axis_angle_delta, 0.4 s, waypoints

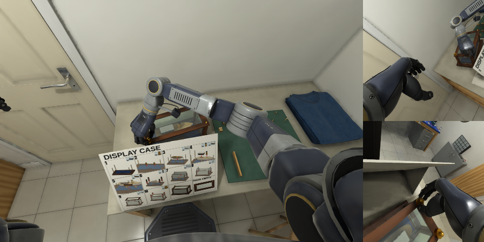R 425 85 979, 0 0 -100, -66 75 0, 17, tips 14 30 125, 24 62 126, 6 62 126, -10 41 65, -21 39 59. L 378 414 1258, 18 -11 -98, -85 49 -21, 66, tips 15 -6 125, 21 -87 125, 4 -87 125, -12 -88 122, -27 -89 109. Base. Head -9 56. Camera 104 -6 1577, 54 -8 -83, -15 -99 0

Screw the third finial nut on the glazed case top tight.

right position: -0.2 -0.2 -0.5; rotation: -0.01 0.00 -1.00 43.5; gripper: 0.2; thumb: 0.3 1.1 -0.3; index: -0.1 -0.4 -0.1; middle: 0.0 -0.7 -0.2; ring: 0.0 0.0 -0.2; little: 0.1 0.1 -0.3
left position: -0.1 -0.2 0.1; rotation: 0.00 -1.00 0.08 0.5; thumb: 0.0 0.0 0.0; index: 0.0 0.0 0.0; middle: 0.0 -0.1 0.0; ring: 0.0 0.0 0.0; little: 0.0 -0.1 0.0
base: 0.0 0.0 0.1
head: 0.1 -0.2
